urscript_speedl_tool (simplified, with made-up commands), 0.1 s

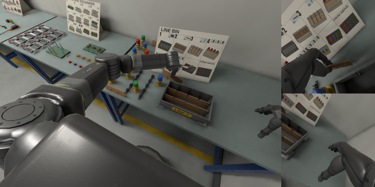R 493 450 159, 0 100 0, 46 0 89, 96, tips 15 -12 123, 21 106 124, 4 106 125, -13 107 122, -28 104 102. L 215 558 526, 0 100 0, -47 0 -88, 0, tips 14 -37 125, 24 -50 125, 6 -55 126, -10 -40 64, -21 -39 57. Base. Head 28 56. Camera 1475, 0 83 56, 100 0 0

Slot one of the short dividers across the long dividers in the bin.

right: speedl(in_tool([0.000, 0.000, 0.000, 0.00, 0.00, 0.00]), a=5)
right: rq_move(0)
right: set_thumb([0.000, 0.000, 0.000])
right: set_index([0.000, 0.000, 0.000])
right: set_middle([0.000, 0.000, 0.000])
right: set_ring([0.000, 0.000, 0.000])
right: set_little([0.000, 0.000, 0.000])
left: speedl(in_tool([0.034, 0.015, -0.187, 0.00, -0.01, 0.73]), a=5)
left: rq_move(255)
left: set_thumb([0.000, 0.000, 0.000])
left: set_index([0.002, -0.022, 0.010])
left: set_middle([0.000, 0.000, 0.000])
left: set_ring([0.000, 0.000, -0.023])
left: set_little([0.000, 0.000, 0.000])
set_base([0.000, 0.000, 0.00])
set_head([0.00, 0.00])
